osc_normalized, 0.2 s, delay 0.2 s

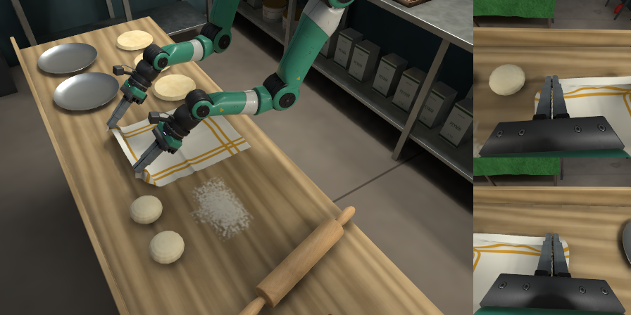R 535 -98 68, 76 11 -64, 4 -99 -13, 2. L 532 117 67, 77 -9 -63, -1 -99 13, 2. Base. Camera 665 839 825, -36 -59 -72, -85 53 0

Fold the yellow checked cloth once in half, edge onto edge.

[-0.180, -0.001, 0.180, 0.032, -0.128, 0.021, 0.95, -0.184, 0.004, 0.173, -0.021, -0.111, -0.015, 0.99, 0.000, 0.000, 0.000]
